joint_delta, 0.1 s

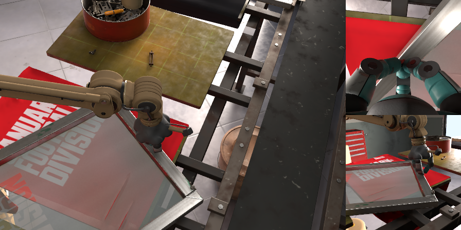R joints 23 78 100 0 84 136, 776 -319 54, 10 -4 -99, -93 -35 -8, 4, tips 0 -15 116, 9 5 117, -9 5 117. Torso joints 228. Camera 543 -850 1001, 27 52 -81, 92 -39 6

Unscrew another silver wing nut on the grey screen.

R501514486499499298496t500500500i498499499m502499499
